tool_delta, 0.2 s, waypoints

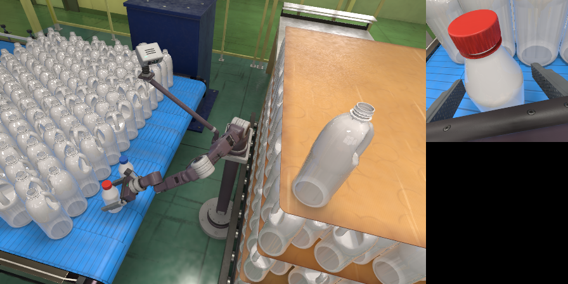R -397 973 592, -86 50 -10, -12 0 99, 110. Camera 1862, 6 70 71, 100 -9 0

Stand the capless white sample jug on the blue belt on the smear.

R510500480
